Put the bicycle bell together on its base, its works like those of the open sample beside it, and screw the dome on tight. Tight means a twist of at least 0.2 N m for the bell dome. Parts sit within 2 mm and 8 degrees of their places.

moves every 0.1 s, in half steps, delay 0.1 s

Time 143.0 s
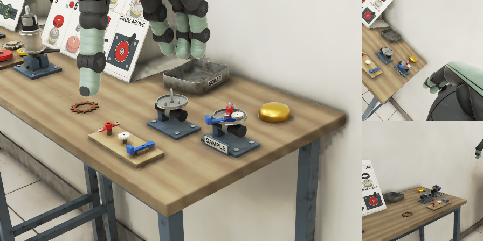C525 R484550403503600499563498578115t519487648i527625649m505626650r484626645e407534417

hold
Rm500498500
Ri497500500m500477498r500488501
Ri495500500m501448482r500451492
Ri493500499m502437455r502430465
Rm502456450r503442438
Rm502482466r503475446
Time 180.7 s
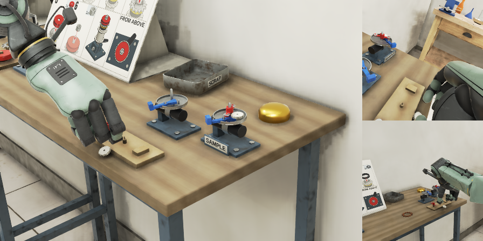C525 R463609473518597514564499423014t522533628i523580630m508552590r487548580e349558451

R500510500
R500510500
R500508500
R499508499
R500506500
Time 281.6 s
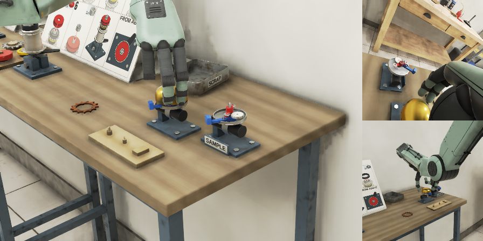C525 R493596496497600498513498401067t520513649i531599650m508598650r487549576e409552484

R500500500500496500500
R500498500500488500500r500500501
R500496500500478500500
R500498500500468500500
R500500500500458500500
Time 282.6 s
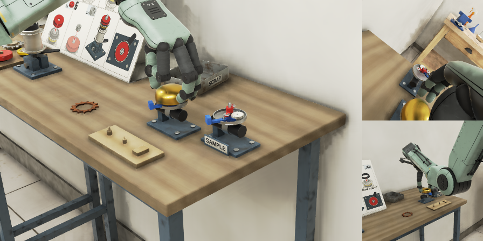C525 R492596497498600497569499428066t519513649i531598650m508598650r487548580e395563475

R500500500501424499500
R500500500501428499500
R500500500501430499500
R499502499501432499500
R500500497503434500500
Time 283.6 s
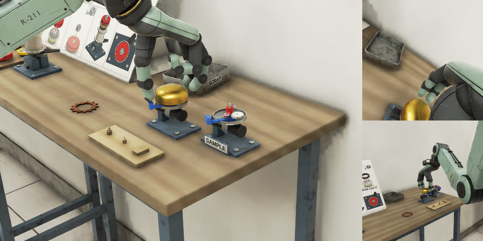C525 R491596496504600498584498554066t519513649i531598650m508598650r487548580e389568459

R500500500501428501500
R500500500500424503500
R500500500500422503500
R501500499501422504500
R501498499501422504500
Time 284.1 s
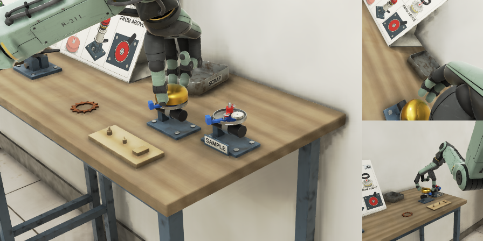C525 R491596495505600500527499596066t519513649i531598650m508598650r487548580e405560457

R500496500501428501500
R499498501501438501500t500501500
R499498501499448501500t500505500i500498500m500498500r500500499
R500498500499458501500t500502500r499500500
R500500500499468501500t500502500m500499500
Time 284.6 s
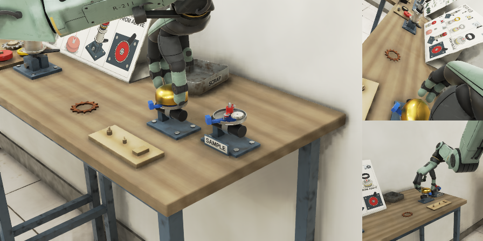C525 R491596494503600503464498593064t519515649i531598650m508598650r487548580e423547460

R500502500499478501500t500499500r500500501
Rt500502500i500499500m500499500r501500500
R500500500500498500500t500506500i500497500m500497500r500500498
Rt500499500i500499500m500500501r500500499
Rt500499500i500497500m500498500r500500501
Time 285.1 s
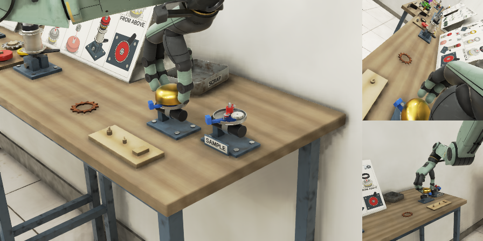C525 R492597494502600503448498585058t519518649i531595650m508596650r487548579e428541462

Rt500499500i500495500m500495500
Rr500500501
Rt500502500i500499500m500500499
Rt500506499i500498499m500500499r500500498
Rt501510499i499497499m500498499r500500496
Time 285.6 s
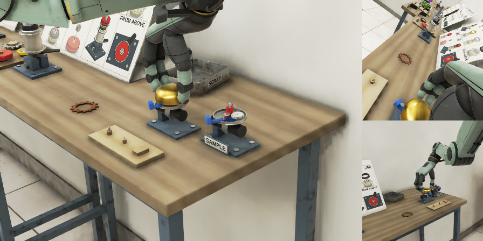C525 R492597494502600503448498585055t519518649i531592650m508592650r487548580e428541462

Ri499496500m500497500
Rt500505500r500500496
R499498501500506500500i500495500r500500497
R499500501500516500500r500501497
R500500500500526500500t501507499i500495499m500497499r500501498
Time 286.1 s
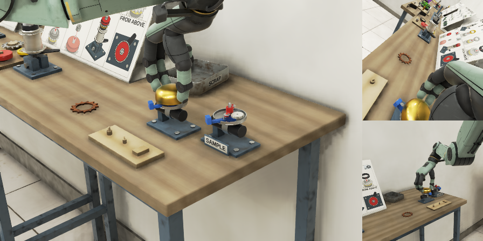C525 R492596494502600503450498586052t519520649i531591650m508591649r487549574e427542461

R500500500500534500500
R499500499500542500500
R499502499500552500500
R500502500501560499500
R500502500501568499500
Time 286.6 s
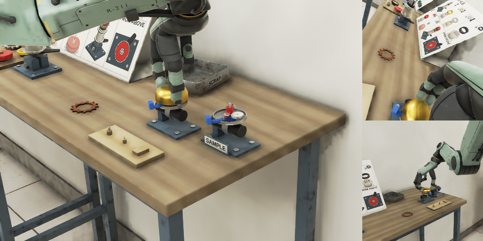C525 R491596494502600502484499599050t519521648i531590650m508591649r487550572e418551458

R500502500500574500500
R500504500500576500500
R499502501500576500500
R499502501499574499500
R500504500499572499500
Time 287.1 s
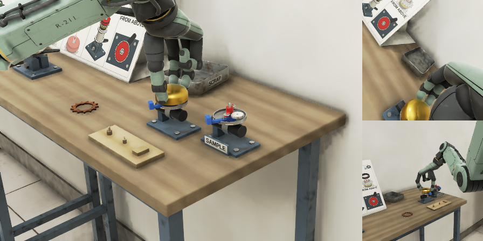C525 R491596495503600500551498586049t519522648i531589650m508590649r487550572e400563457

R500504500499570499500
R500504500499568499500
R500502500499568499500
R500502500499568499500
R500504500499568499500
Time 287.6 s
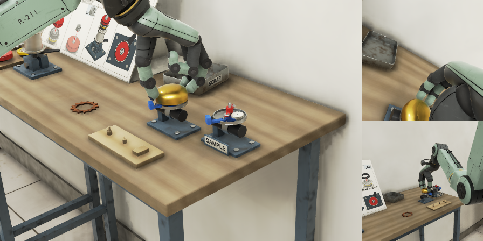C525 R491596496502600498594498534049t519522648i531589650m508590649r487550572e387569461

R499504501499566501500
R499504501499568501500
R500504500497570500500t503505500i499497500m500497500
R500504500497572500500
R500504503499574501500
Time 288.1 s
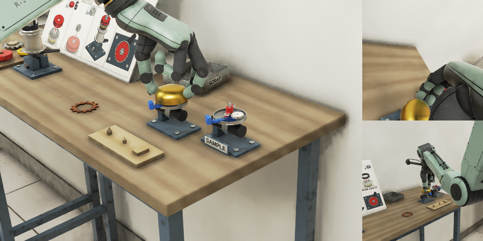C525 R492596496501600498595498469049t519522648i531589650m508590649r487550572e387568467

R500504503497576503500
R501504501497574503500
R500504503499568501500t501506500r500501499
R499504501500562503500
R500504500500554503500r500501499
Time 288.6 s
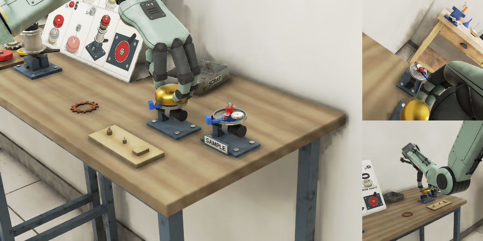C525 R493596496500600498553498415048t520522649i531589650m508590649r487550572e398561478

R500504500497544503500t501505499i500498500r500500499
R499504501497534503500t501503499m500499500
R500504500500526503500i500499500r500499501
R500504500500518503500t501502500r500499502
Rt502504500i499498500m500497500
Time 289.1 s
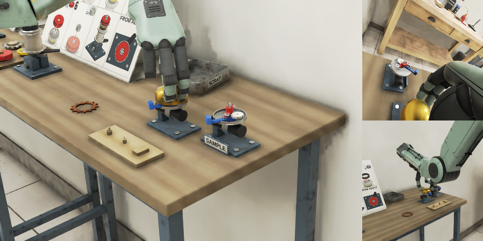C525 R493596496498600498516498401049t519522648i531589650m508590649r487550571e408553483

Rt502506500i499497500r500500499
Rr500501498
hold
Rt501503500i500499500m500499500
Rt500499500i500501500m500500499r500499501
Rm500501500
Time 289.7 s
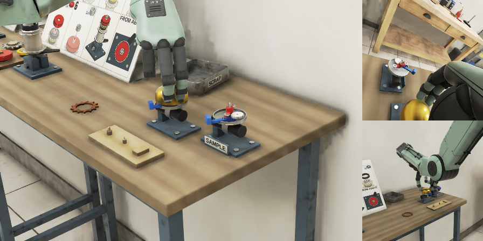C525 R493596496498600498512498401050t520521649i531590650m508590649r487550571e409552484

Rt500499500i500501500m500501500
Rt500499500i500501500m500501500r500500501
Rt500498500i500502500m500502500
Rt500495500i500506500m500506500
Rt500491500i500510500m500507501r500499504
Rt500493500r500499505
Rt500498500i500503500m500502500r500499505
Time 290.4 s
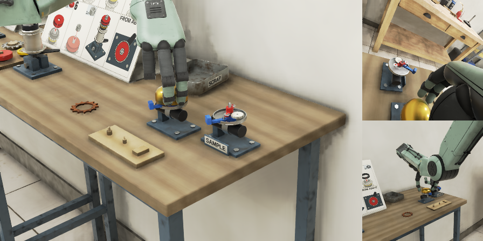C525 R493597496497600498512498401065t519514649i531598650m508597650r487549575e409552484

Ri500499500r500500503
Rr500500502
R500498500500494500500t500501500
R500496500500486500500r500500501
R500498500500474500500
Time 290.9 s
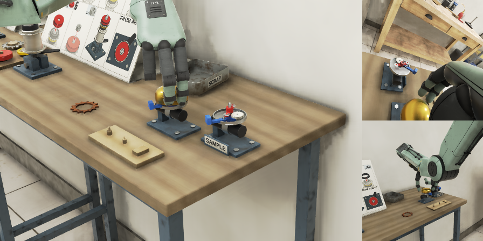C525 R493596496497600498516498401066t519513649i531599650m508598650r487548579e408552484

R500498500500464500500
R500500500500454500500
R500500500501444499500
R499502499501434499500
R497500500500426500500
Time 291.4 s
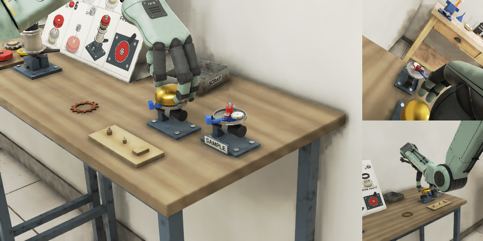C525 R493596497498600497556499417066t519514649i531599650m508598650r487548579e400560478

R499500501500424500500
R500500500501424499500
R499500499501426499500
R500500497501428499500
R501502499501430499500
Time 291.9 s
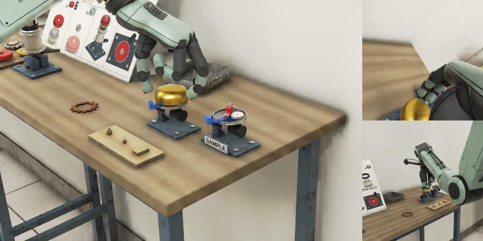C525 R492596496500600496597499476066t519514649i531599650m508598650r487548579e388568468

R500502500503432500500
R500500500503434500500
R500500500503434500500
R500500500503434500500
R500500500501434501500
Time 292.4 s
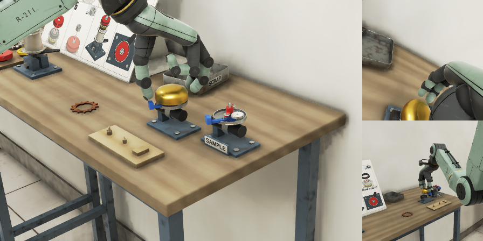C525 R491596496503600497591498541066t519514649i531599650m508598650r487548579e387569461

R500500500501432501500
R500500500501430501500
R501500499501426501500
R501500499501424501500
R500500500500422503500
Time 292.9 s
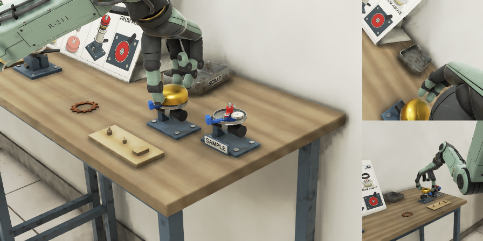C525 R491596495505600499544498590066t519514649i531599650m508598650r487548579e399564457

R500498500500420503500
R500498500501424504500
R500498500501430504500
R499498501500440503500t500501500m500499500
R499498501500450500500t500505500i500498500m500497500r500500499
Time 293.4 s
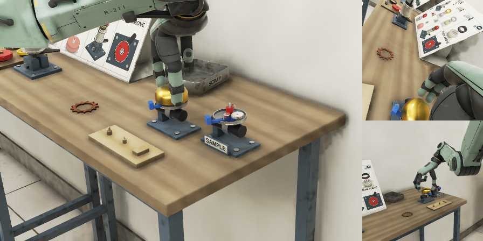C525 R491596494503600503475498597066t519514649i531599650m508598650r487548579e419551458

R499498501500462500500t500503500i500497500r500500501
R500500500499472501500t500503500i500498500m500499500r500501500
R500502500499482501500t500506499i500496499m500497499r500500498
Rt500499500i500499500m500499500r500499500
Rt500498500m500501500r500499501
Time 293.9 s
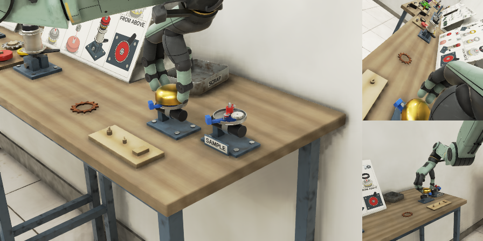C525 R492597494502600503448498585056t519519648i531595650m508595649r487549578e427542461

Rt500499500i500498500m500499500
Ri500495500m500495500
Ri500495500m500495500
Rt500501500i500499500m500501500
Rt500505500i500498500m500500499r500501499
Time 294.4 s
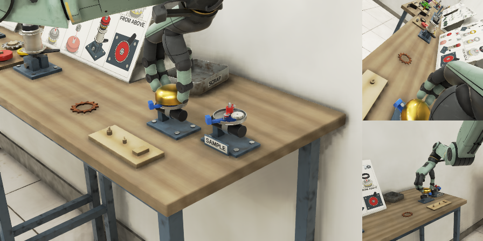C525 R492596494502600503448498586055t519518649i531592650m508592649r487548580e428542462

Rt500508500m500499500r500500497
Ri500497499r500500496
R500500500500508500500i500496499m500497500
R500500500500518500500t501506499i499495499r500500497
R500500500500528500500t501506499m500497500r500501497
R500502500500536500500t501506499
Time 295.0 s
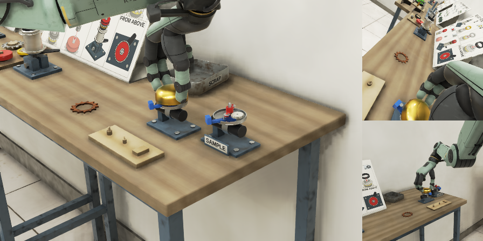C525 R492596494502600503457499590050t519521649i531590650m508591649r487548575e426543461

R500502500500546500500r500501498
R500502500500554500500
R500502500501564499500
R500502500501570499500
R500502500500574500500
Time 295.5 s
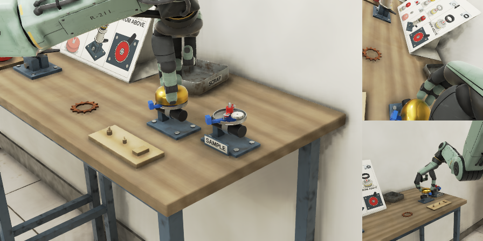C525 R491596495503600501507498600050t519521649i531590650m508590650r487549572e414555458

R500502500500578500500
R500502500500576500500
R499502501499574499500
R500502500499572499500
R500502500499570499500t502506500m500497499
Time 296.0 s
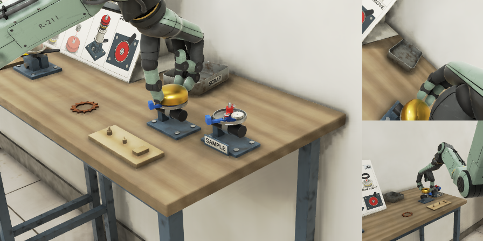C525 R491596496503600499571499570049t519522648i531590650m508590650r487549572e395565458

R499502501499568499500
R499502501499566499500
R500504500499566499500
R500504500499568499500
R499502501500568500500i500496500r500501499
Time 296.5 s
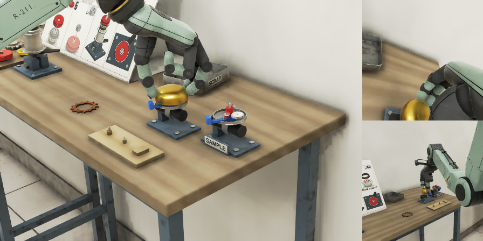C525 R491596496502600498599498512049t519522649i530590650m508590649r487549572e386569462

R499504501499568501500t501506499
R500504500497570500500r500501499
R499504501497574500500r500500499
R499504501499576501500t501505500
R501502501499574501500i499497500
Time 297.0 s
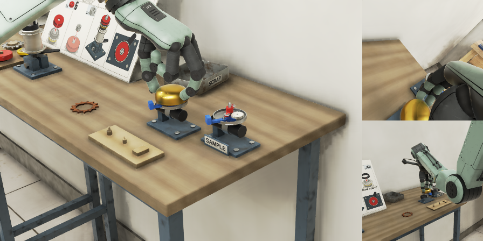C525 R492596497501600497584498446049t519522649i531590650m508590649r487550571e389567470

R500502500497572503500m500498500
R499504501498568504500t502504500i500498500m500499500r500500501
R499504501500560503500t502503500r500499502
R499504501499550501500i500499500m500499500r500499503
R499504501499542501500t502502500m500499500r500499503
